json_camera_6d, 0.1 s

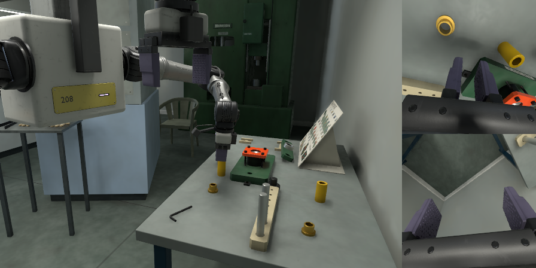R -40 -96 475, -1 97 26, 75 -16 64, 94. L 74 81 1032, -7 92 38, 5 -38 92, 22. Base. Camera 1288, 1 -97 -26
{"right": {"position": [-0.040, -0.096, 0.475], "rotation": [-0.658, -0.201, 0.726, 0.753, -0.159, 0.638], "gripper": 0.094}, "left": {"position": [0.074, 0.081, 1.032], "rotation": [-0.997, -0.080, 0.019, 0.048, -0.379, 0.924], "gripper": 0.022}, "base": [0.000, 0.000, 0.000]}

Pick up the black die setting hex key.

{"right": {"position": [-0.040, -0.096, 0.475], "rotation": [-0.658, -0.200, 0.726, 0.753, -0.160, 0.638], "gripper": 0.094}, "left": {"position": [0.046, 0.094, 0.995], "rotation": [-0.991, -0.003, -0.132, -0.120, -0.381, 0.917], "gripper": 0.022}, "base": [0.000, 0.000, 0.000]}
